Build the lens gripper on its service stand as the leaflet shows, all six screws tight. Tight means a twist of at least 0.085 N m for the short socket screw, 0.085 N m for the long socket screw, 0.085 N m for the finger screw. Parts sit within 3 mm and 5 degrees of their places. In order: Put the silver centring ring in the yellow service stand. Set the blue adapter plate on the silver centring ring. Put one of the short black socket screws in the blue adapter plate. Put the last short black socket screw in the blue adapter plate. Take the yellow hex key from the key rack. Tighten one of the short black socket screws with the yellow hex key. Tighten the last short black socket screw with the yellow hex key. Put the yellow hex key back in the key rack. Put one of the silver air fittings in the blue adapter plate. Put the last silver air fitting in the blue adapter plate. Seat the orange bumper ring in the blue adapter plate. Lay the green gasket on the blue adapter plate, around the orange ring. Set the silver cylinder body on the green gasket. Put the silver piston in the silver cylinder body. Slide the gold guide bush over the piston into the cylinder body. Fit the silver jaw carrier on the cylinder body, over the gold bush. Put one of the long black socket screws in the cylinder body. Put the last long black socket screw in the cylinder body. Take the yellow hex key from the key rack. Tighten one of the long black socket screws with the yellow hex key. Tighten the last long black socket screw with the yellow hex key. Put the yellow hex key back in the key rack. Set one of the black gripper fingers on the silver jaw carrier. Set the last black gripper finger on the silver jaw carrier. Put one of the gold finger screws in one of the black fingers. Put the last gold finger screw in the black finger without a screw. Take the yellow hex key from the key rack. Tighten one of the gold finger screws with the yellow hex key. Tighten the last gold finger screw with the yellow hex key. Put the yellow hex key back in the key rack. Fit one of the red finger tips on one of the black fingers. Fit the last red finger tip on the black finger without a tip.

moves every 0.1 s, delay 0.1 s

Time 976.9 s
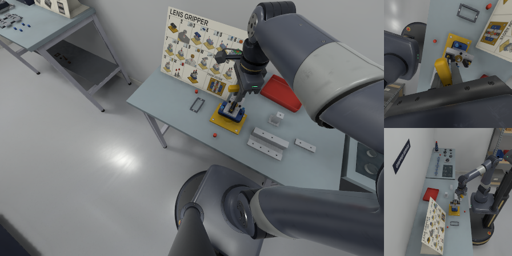C564 R543601330500600499481501598017e552522250 E530564

R501500499500442500500
R500500500500442500500
R500499499501442500500
R501499499501446500500
R501499499500467500500
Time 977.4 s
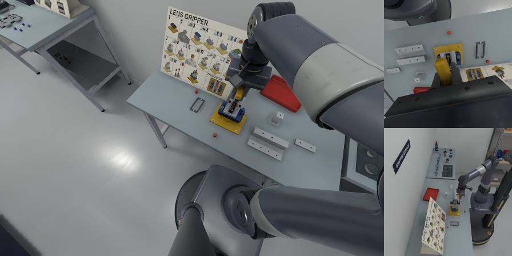C564 R543601330500600500404500528017e552522249 E530564

R501500500500488500500
hold
hold
R500501499500503500500
R500503499500507500500
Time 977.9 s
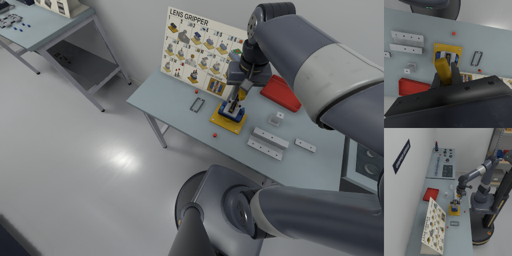C564 R543601330500600500400500509017e552522249 E530564

R501503499500515500500
R501501499500524501500
R501500500499537501500
R500499500499549500500
R500499500499554499500
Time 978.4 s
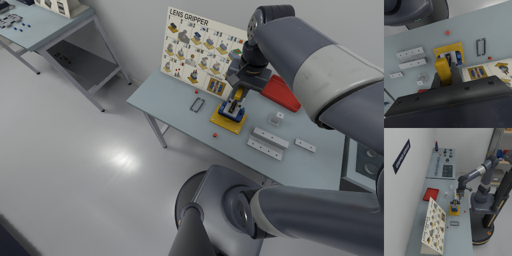C564 R543602330499600500416500554017e552522250 E530564

R501499499500555500500
R500499499500555500500
R500499499500555500500
R500499499500555500500
R500499499500555500500
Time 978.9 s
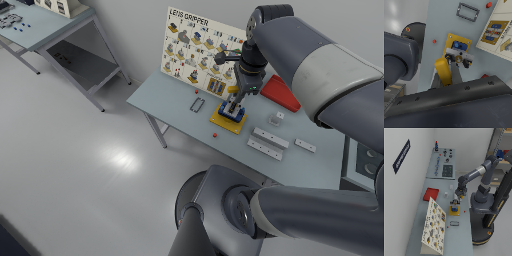C564 R543602330500600500504500600017e551522250 E530564

R500499499500555500500
R501499499500555501500
R501499499500555501500
R501499500499556501500
R500499500499555500500
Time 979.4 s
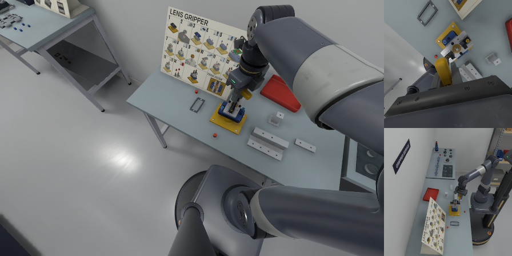C564 R543602331500600500588500547017e552522250 E530564

R500499499500555500500
R500499499500555500500
R501499499500556501500
R501499499500555501500
R500499499500554500500
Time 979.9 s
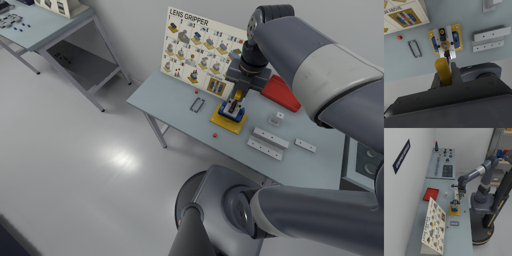C564 R543602331499600500585500447017e551522250 E530564

R500499499500546500500
R500499499500536500500
R501499499500532501500
R501499499500532501500
R500499499500532500500
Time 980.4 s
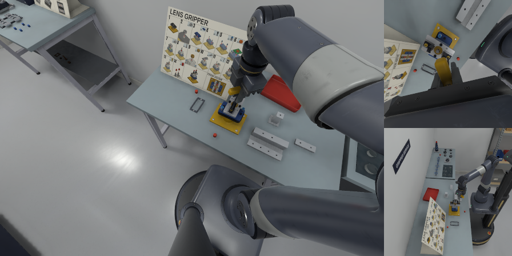C564 R543602331499600500524500403017e552522250 E530564

R500499499500531500500
R500499499500531500500
R500499499500531500500
R501499499500498500500
hold
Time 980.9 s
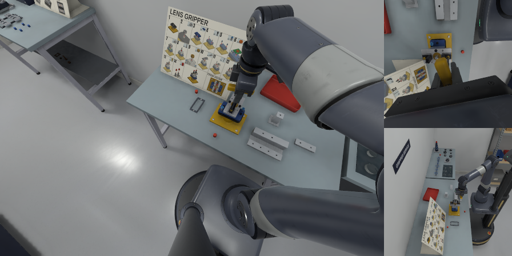C564 R543602330500600500473500404017e552522250 E530564

hold
hold
hold
R500490499
R500481499500498500500
R501481500500485500500
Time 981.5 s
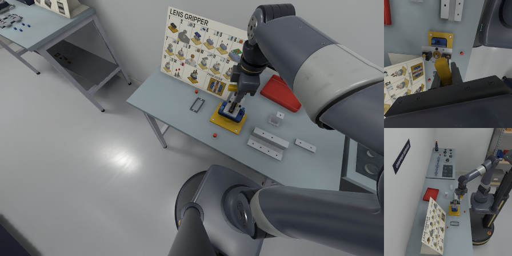C564 R543601330500600500486500401017e552522249 E530564

R501486500500470500500
R501489500500460500500
R501489501499454500500
R502488502499451500500
R502489501500451500500
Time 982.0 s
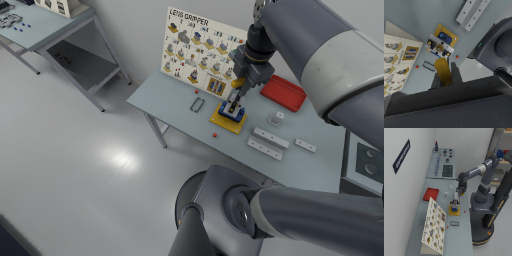C564 R543593331500600500542500409017e552522248 E530564

R502489501500452500500
R503489502500451500500
R503491504500451500500
R504492505500452500500
R505492507500451500500
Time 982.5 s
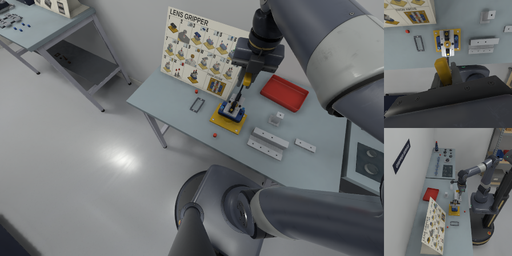C564 R544587332500600500598500480017e552522249 E530564

R506494507500451500500
R506496508500451500500
R505498508500451499500
R506500509500451499500
R506501509500451500500
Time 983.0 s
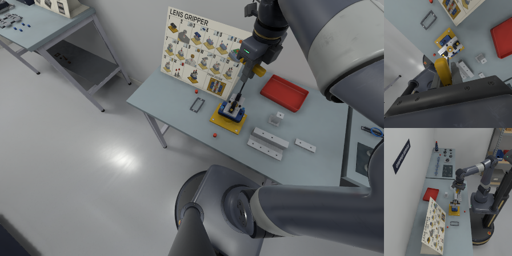C564 R547584337500600500575500566017e552522253 E530564

R506502509500451500500
R506503508500451500500
R506503508500451500500
R506503508500451500500
R506504508500452500500
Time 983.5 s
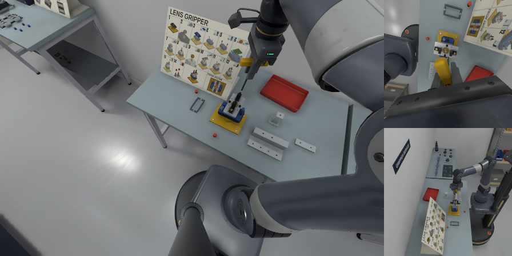C564 R550586342500600500491500600017e552523258 E530564

R506504508500451500500
R505505507500451500500
R505506506500452500500
R504508505501459500500
R504510504501468500500
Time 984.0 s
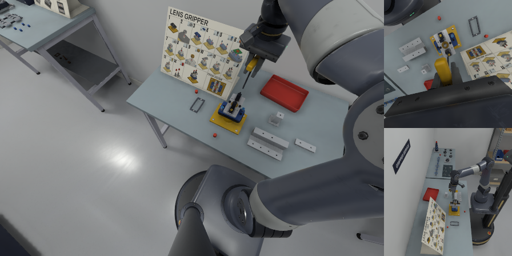C564 R553589346500600500416501554017e552524263 E530564

R502511501500482500500
R501510500
R501507499
R501504499
hold
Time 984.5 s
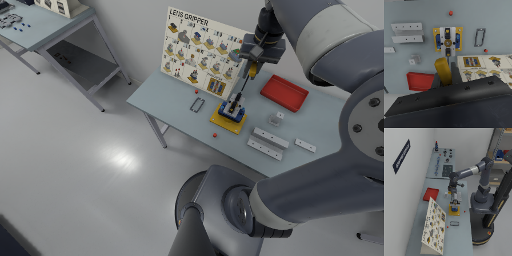C564 R554594347500600500404500526017e552524264 E530564

hold
hold
R500507499500498501500
R499514499500497501500
R500513499500500501500
R501509499500503501500
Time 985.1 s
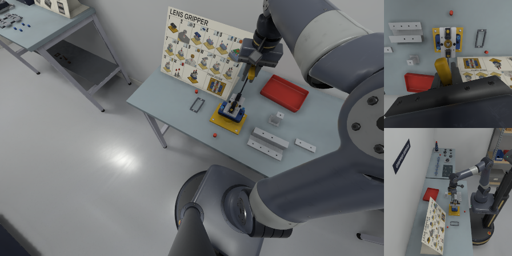C564 R553598347500600500403500524017e552524265 E530564

R501506499500505500500
R501503500500508500500
R500501499500515500500
R500501499499524500500
R500500499499537500500
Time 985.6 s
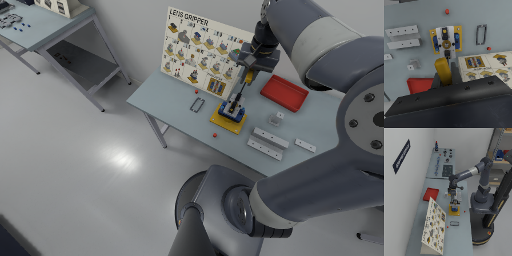C564 R553601348499600500408499539017e552524265 E530564

R500500499500549500500
R500500499500555500500
R500500499499556500500
R501500499499556501500
R500500499500557500500
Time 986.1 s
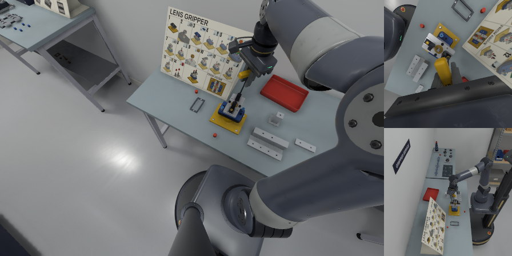C564 R553601348500600500472500596017e552524266 E530564

R500500499500556500500
R500500499499556500500
R501500499499557501500
R500500500499556500500
R500500499500556500500
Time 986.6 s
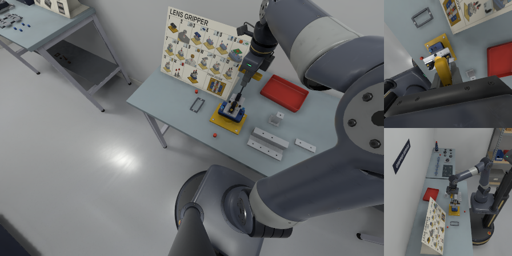C564 R553601348499600500571501571017e552525266 E530564

R501500499500556500500
R501500499500556501500
R501500499499556501500
R501499499499557500500
R501499498500556500500
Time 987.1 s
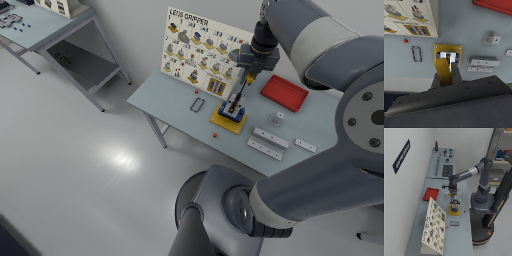C564 R553601348499600500596501473017e552525266 E530564

R501499498500556500500
R501499499499556500500
R500499499499556500500
R500499499499556499500
R500499498500556500500
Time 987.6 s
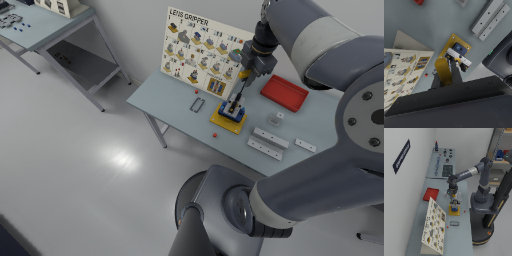C564 R554601348499600500524500403017e552525266 E530564

R500499498500556500500
R500499498500556500500
R500499499499553500500
R501499499499533501500
hold
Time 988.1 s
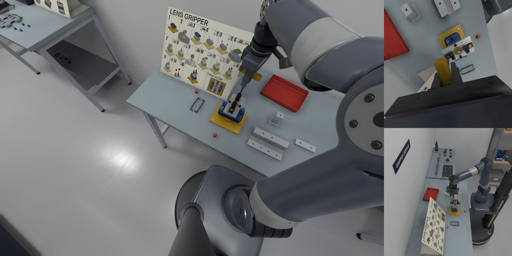C564 R553601348499600500428500431017e552524266 E530564

R500499499500502500500
hold
hold
R500497499500492500500
R500495499500481500500
